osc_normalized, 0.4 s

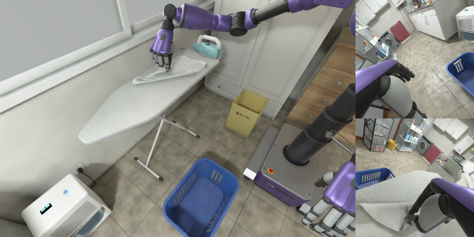R 425 -1047 934, -1 -2 -100, 94 33 -1, 0, tips 27 57 218, 31 83 218, 11 79 109, -17 75 98, -39 74 89. L 662 -4 791, 0 0 -100, -100 0 0, 168, tips 26 18 216, 37 -182 218, 7 -183 219, -22 -184 213, -49 -181 180. Camera 1195 -330 1591, -51 -42 -75, -62 78 -1

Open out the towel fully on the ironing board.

[0.119, 0.235, -0.034, -0.001, -0.002, -0.123, 1.00, 0.000, 0.000, 0.000, 0.000, 0.000, 0.000, 0.000, 0.000, 0.000, 0.000, 0.000, 0.000, 0.000, 0.000, 0.000, 0.000, 0.000, 0.000, 0.000, 0.000, 0.000, -1.00, 0.000, 0.000, 0.000, 0.000, 0.000, 0.000, 0.000, 0.000, 0.000, 0.000, 0.000, 0.000, 0.000, 0.000, 0.000]
